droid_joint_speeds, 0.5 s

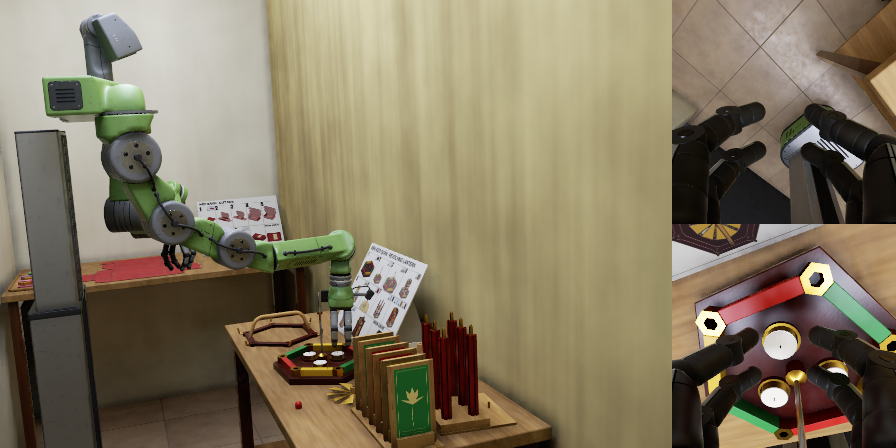R joints -12 24 25 40 145 112 -98, 582 -80 77, -5 2 -100, -29 -96 0, 38, tips 18 -27 146, 18 27 147, -18 27 147, -18 -28 147. L joints 70 -17 79 45 128 137 -167, 223 592 200, -1 0 -100, 71 -71 0, 30, tips 18 23 147, 18 -23 147, -18 -23 147, -18 23 147. Torso joints 759. Base. Camera 54 -1760 642, 30 94 -14, 95 -31 -6

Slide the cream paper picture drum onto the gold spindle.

[0.11, 0.12, -0.09, 0.04, 0.08, 0.11, 0.98, 0.70, 0.000, 0.000, 0.000, 0.000, 0.000, 0.000, 0.000, 0.000, 0.000, 0.000, 0.000, 0.000, 0.00, 0.00, 0.00, 0.00, 0.00, 0.00, 0.00, 0.76, 0.000, 0.000, 0.000, 0.000, 0.000, 0.000, 0.000, 0.000, 0.000, 0.000, 0.000, 0.000, 0.000, 0.000, 0.000, 0.000]
